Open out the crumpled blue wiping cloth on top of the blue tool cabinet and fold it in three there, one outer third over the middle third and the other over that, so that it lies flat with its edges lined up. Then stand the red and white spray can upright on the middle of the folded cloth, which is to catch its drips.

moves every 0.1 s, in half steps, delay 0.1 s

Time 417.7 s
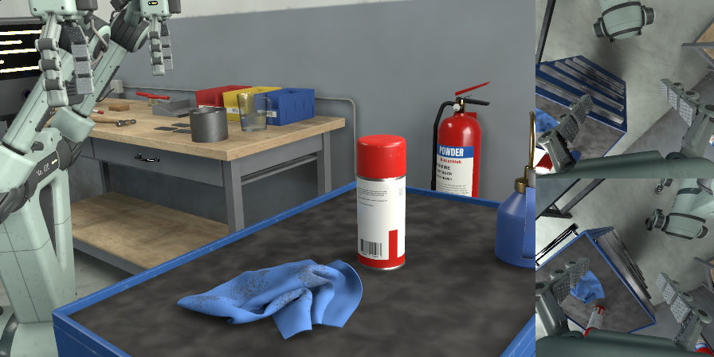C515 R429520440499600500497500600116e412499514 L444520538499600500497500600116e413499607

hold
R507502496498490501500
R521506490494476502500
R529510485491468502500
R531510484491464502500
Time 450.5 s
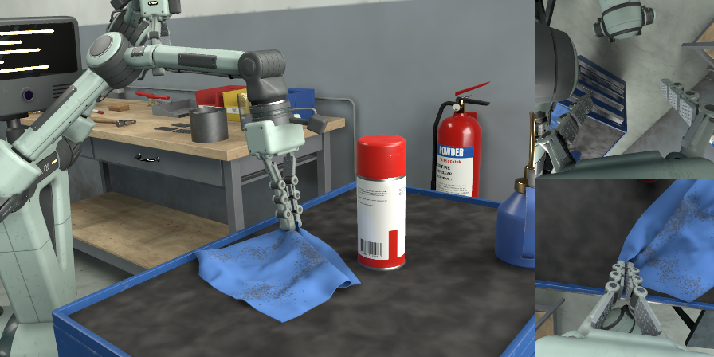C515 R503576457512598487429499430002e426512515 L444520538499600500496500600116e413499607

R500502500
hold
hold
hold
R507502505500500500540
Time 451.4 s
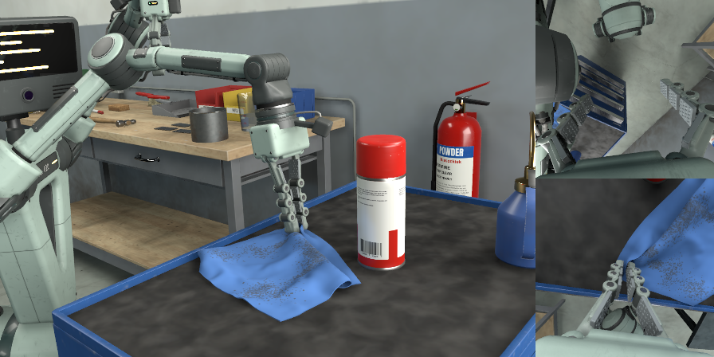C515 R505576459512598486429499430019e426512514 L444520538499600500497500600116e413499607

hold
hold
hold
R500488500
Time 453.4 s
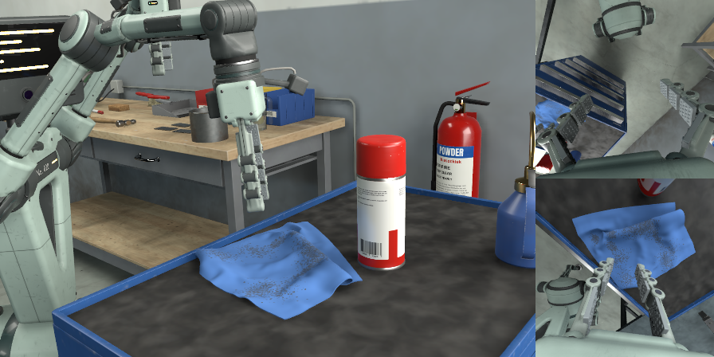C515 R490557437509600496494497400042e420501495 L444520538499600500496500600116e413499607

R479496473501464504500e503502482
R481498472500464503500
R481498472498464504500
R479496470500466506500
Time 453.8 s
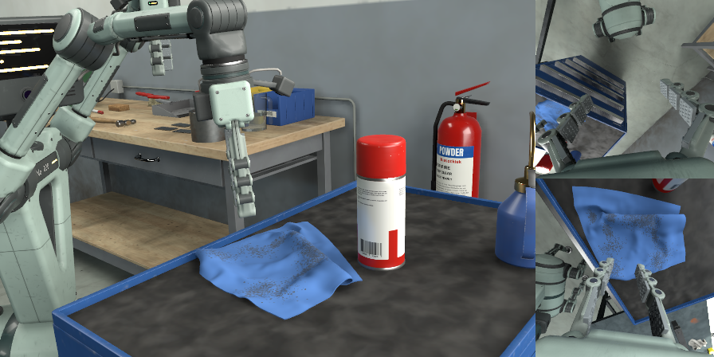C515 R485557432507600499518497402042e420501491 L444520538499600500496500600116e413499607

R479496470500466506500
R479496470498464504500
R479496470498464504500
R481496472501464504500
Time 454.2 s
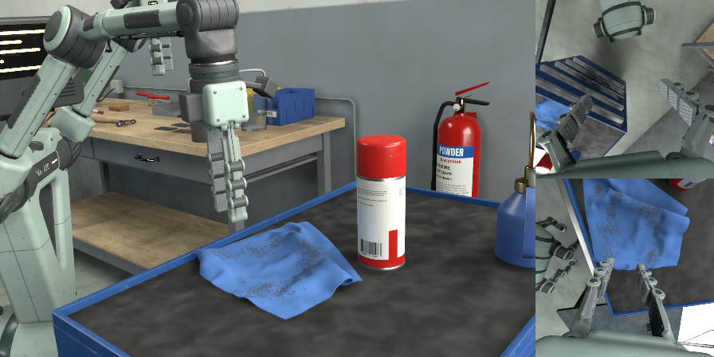C515 R480556425503600499548498412042e418500484 L444520538499600500496500600116e413499607

R482496473501468504500e504506483
R488498484500480503500e507508499
hold
hold
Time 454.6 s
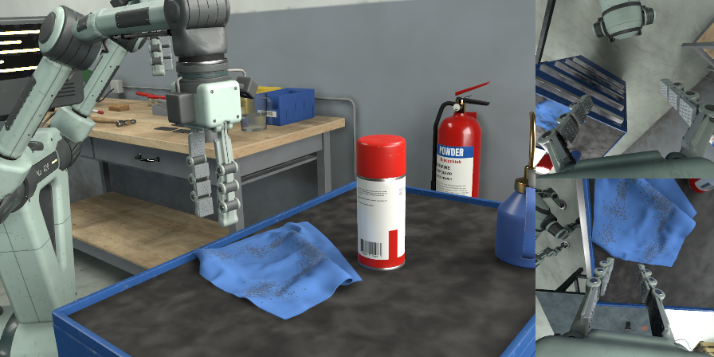C515 R477555420501600500564500423042e418500481 L444520538499600500496500600116e413499607

hold
R503524495500500500500
R506548492500498500500
R508558491500496500500
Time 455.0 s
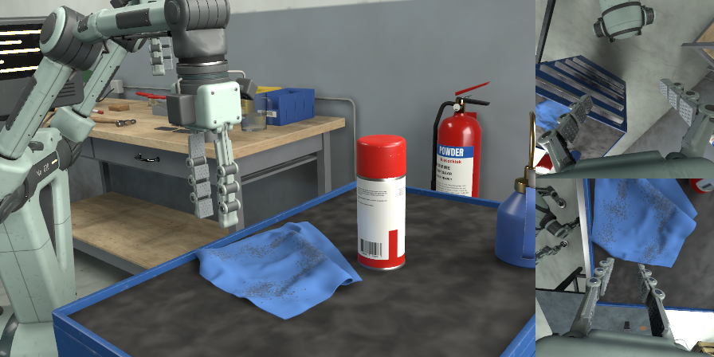C515 R477559420501600500564499423042e420502481 L444520538499600500496500600116e413499607

R506556492
R506552492500498500500
R506550492500498500500
R503538495
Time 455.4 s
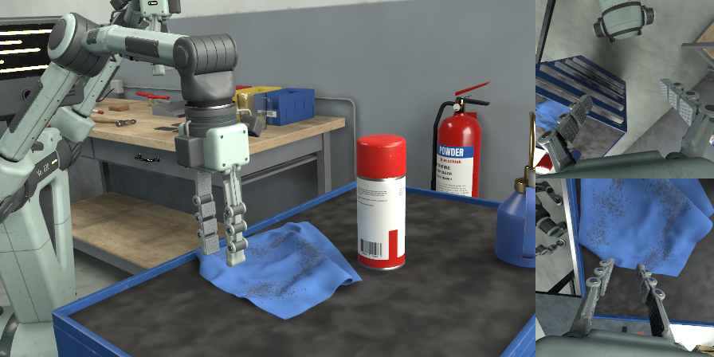C515 R479571418500600500566500425042e423504481 L444520538499600500497500600116e413499607

R502522499499498498500
R500508500
hold
hold
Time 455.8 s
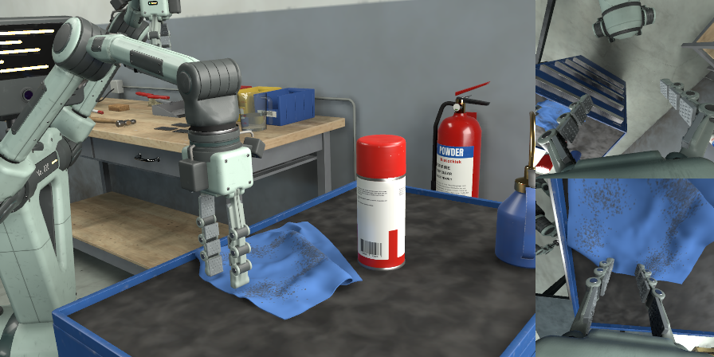C515 R479575417501600500566499425042e423505481 L444520538499600500496500600116e413499607

R500504500
R500506500
R500508500
R500506500
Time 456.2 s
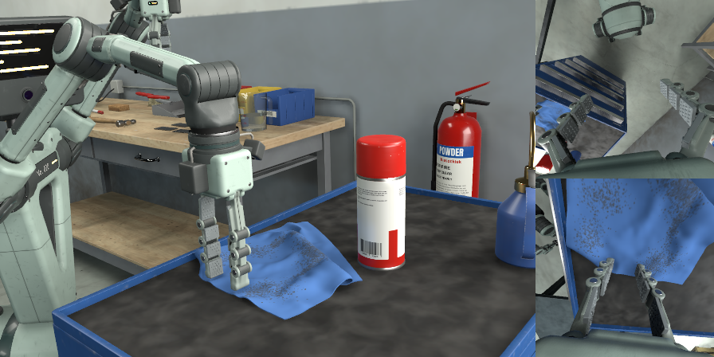C515 R479576417501600500566499425042e423505481 L444520538499600500496500600116e413499607

R500506500
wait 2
R500506500500500500490
R500506500500500500490
R500508500500500500490
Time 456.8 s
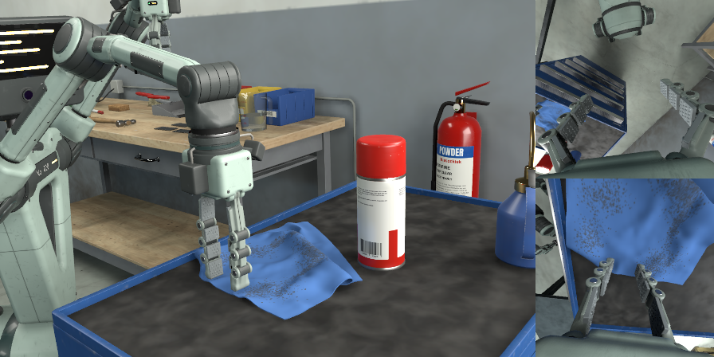C515 R479576417501600500566499425042e423505481 L444520538499600500497500600116e413499607

hold
hold
R502508499500500500490
R502508499500500500490
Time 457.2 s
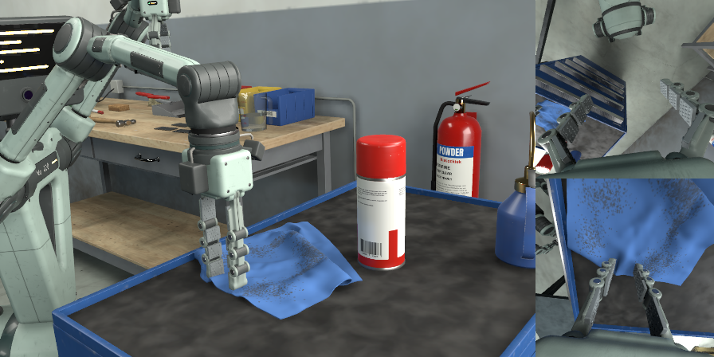C515 R479576417501600500567499425032e423505481 L444520538499600500496500600116e413499607

R502508499500502500490
R502508499500502500490
R502508499500500500490
hold
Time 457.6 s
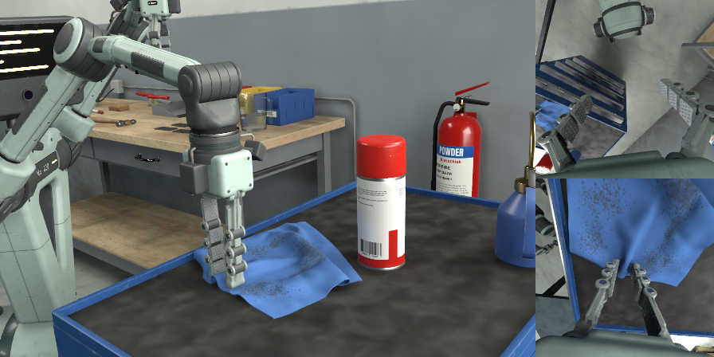C515 R479576417501600499566499425021e424505481 L444520538499600500496500600116e413499607

R502506499500500500497
hold
R499506498
hold
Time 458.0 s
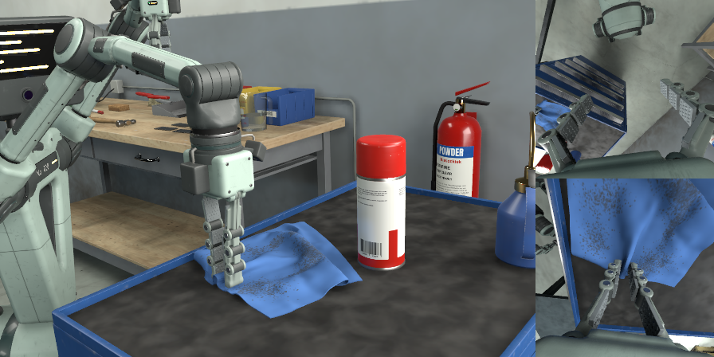C515 R479576417501600499566499425015e424505481 L444520538499600500496500600116e413499607

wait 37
R500508500500500500492
R500508500500500500492
R500508497503500500492
hold
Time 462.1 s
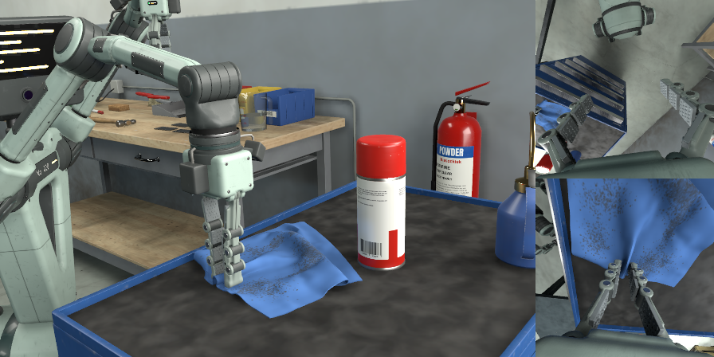C515 R479576417501600500566499425015e424505481 L444520538499600500497500600116e413499607

R500508500500500500500
R500508500500500500495
hold
hold
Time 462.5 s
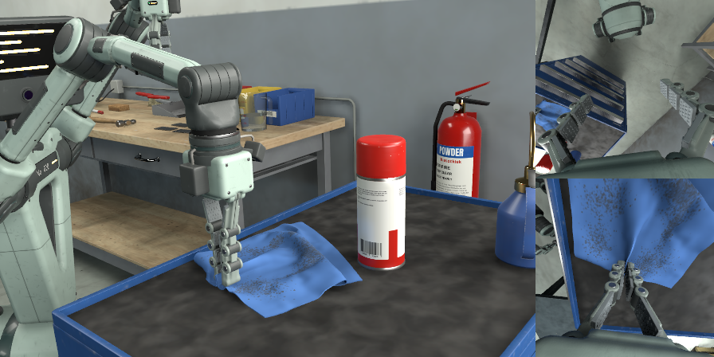C515 R479577417501600500566499425003e424505481 L444520538499600500496500600116e413499607

hold
R496490495
R494474490
R491464487
R491462487
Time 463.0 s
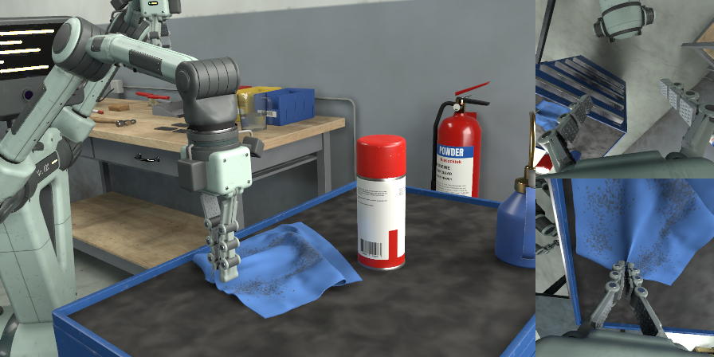C515 R478573416501600500566499425003e422504479 L444520538499600500496500600116e413499607

R490466485
R488474484
R489476481
R489474481
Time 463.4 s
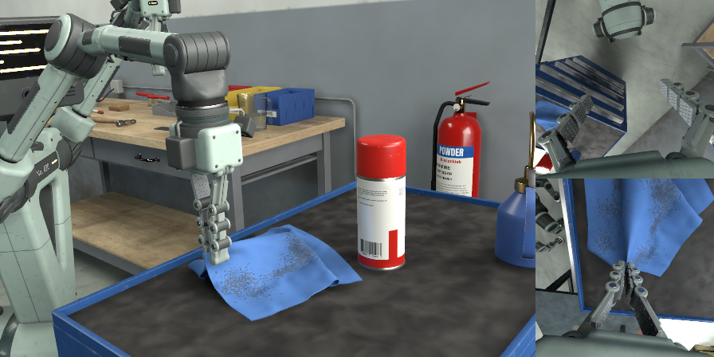C515 R476566412501600500566499425003e421503477 L444520538499600500497500600116e413499607

R487474482
R487476482
R487476482e487494482
R489476481
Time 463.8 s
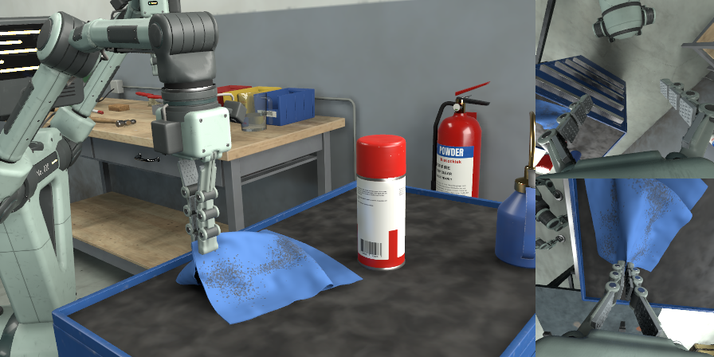C515 R473560408501600500566499425003e418502473 L444520538499600500497500600116e413499607

R484480479500498500500
R483484478500494500500
R482486476500494500500
R482486476498494501500
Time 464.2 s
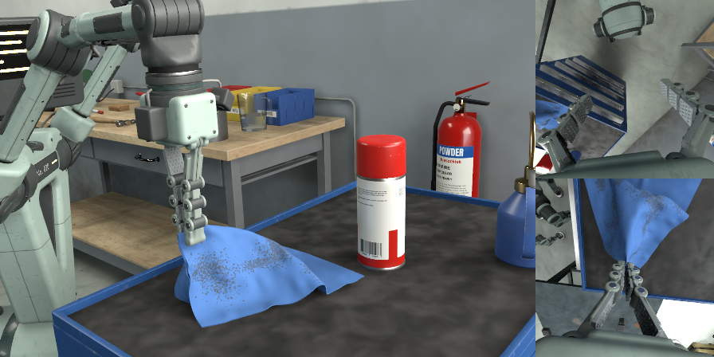C515 R470556404501600500568499427003e417502470 L444520538499600500496500600116e413499607

R482486476498494501500
R483486480500494500500
R489492488
hold
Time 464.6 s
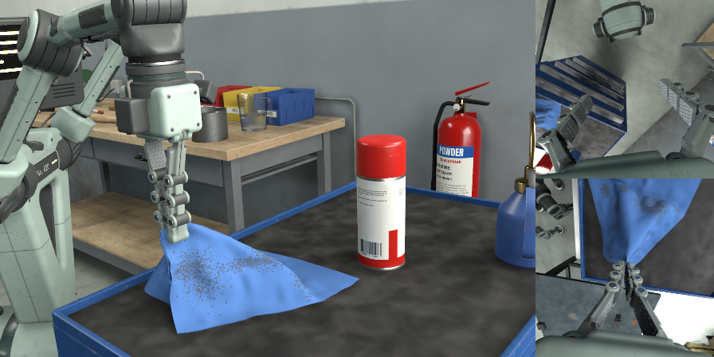C515 R466553399501600500571499430003e414502466 L444520538499600500496500600116e413499607

R500500500
hold
hold
hold
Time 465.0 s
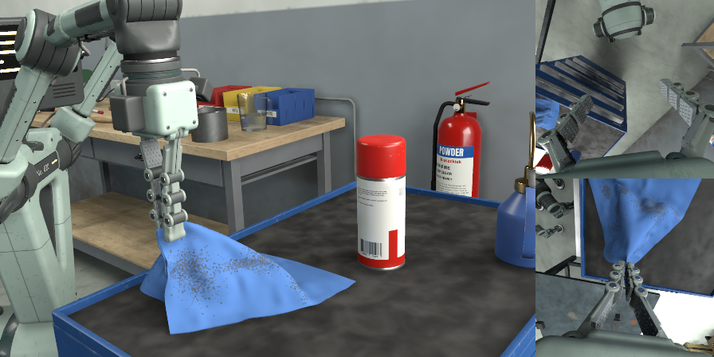C515 R466553399501600500571499430003e414502466 L444520538499600500496500600116e413499607

hold
hold
hold
hold
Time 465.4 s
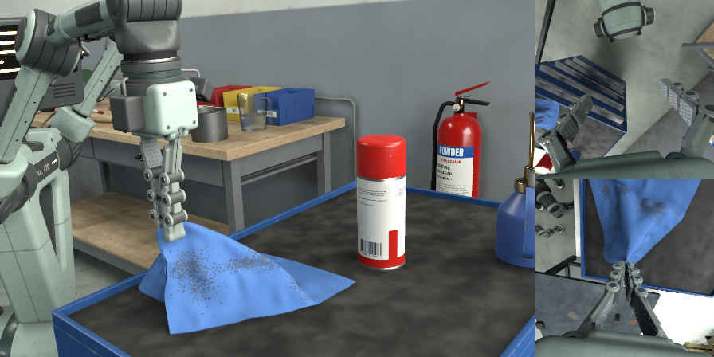C515 R466553399501600500571499430003e414502466 L444520538499600500497500600116e413499607

R507486496493498492500
R515472492487496485500
R517464493484496482500
R519466491484496485500
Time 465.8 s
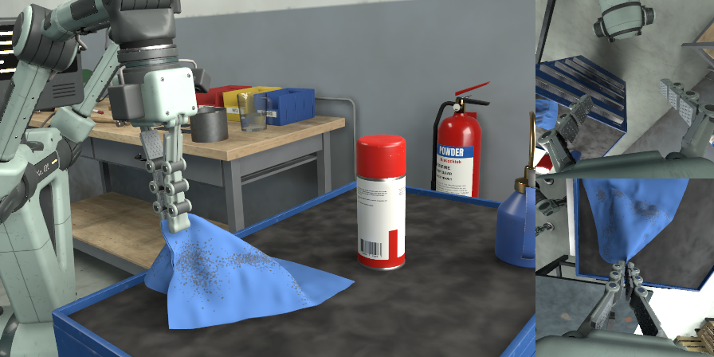C515 R468548397510599492572488432003e412498469 L444520538499600500496500600116e413499607

R527480485485496486500
R534492478488496489500
R537498476491496489500
R537498476489498488500
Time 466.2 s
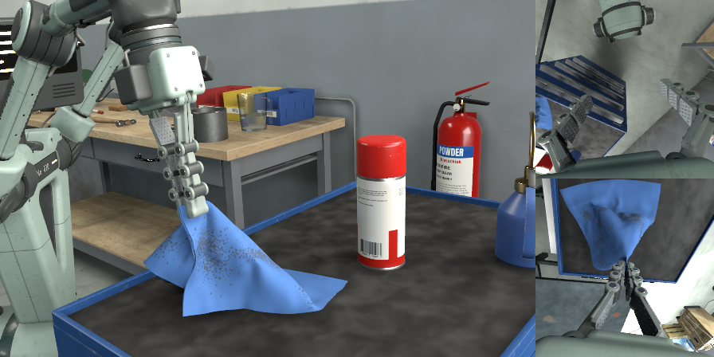C515 R475545393519597483573475436003e412499469 L444520538499600500497500600116e413499607

R537496478488498489500
R535496482488496489500
R521500487
hold
